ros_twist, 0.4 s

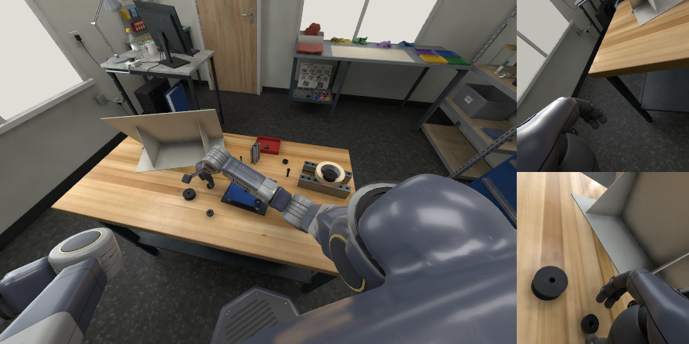R 600 -77 842, -1 0 -100, 98 22 0, 44, tips 15 17 124, 24 76 126, 6 77 125, -10 40 66, -21 39 60. L 410 472 944, 0 0 -100, -100 -1 0, 73, tips 15 -3 125, 24 -91 126, 6 -91 126, -10 -40 66, -21 -39 60. Base. Head -30 50. Camera 102 -38 1438, 56 -32 -76, -50 -87 0

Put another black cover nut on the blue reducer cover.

right_twist: {linear: {x: 0.001, y: 0.001, z: -0.005}, angular: {x: 0.00, y: 0.00, z: 0.00}}
right_gripper: {position: 0.042}
right_thumb: {thumb_x: 0.000, thumb_y: 0.005, thumb_z: 0.001}
right_index: {index_x: 0.000, index_y: -0.007, index_z: 0.000}
right_middle: {middle_x: 0.000, middle_y: -0.006, middle_z: 0.000}
right_ring: {ring_x: 0.000, ring_y: 0.000, ring_z: 0.000}
right_little: {little_x: 0.000, little_y: 0.000, little_z: 0.000}
left_twist: {linear: {x: 0.000, y: 0.000, z: 0.000}, angular: {x: 0.00, y: 0.00, z: 0.00}}
left_gripper: {position: 0.073}
left_thumb: {thumb_x: 0.000, thumb_y: 0.000, thumb_z: 0.000}
left_index: {index_x: 0.000, index_y: 0.000, index_z: 0.000}
left_middle: {middle_x: 0.000, middle_y: 0.000, middle_z: 0.000}
left_ring: {ring_x: 0.000, ring_y: 0.000, ring_z: 0.000}
left_little: {little_x: 0.000, little_y: 0.000, little_z: 0.000}
cmd_vel: {linear: {x: 0.000, y: 0.000}, angular: {z: 0.000}}
head: {pan: 0.00, tilt: 0.00}
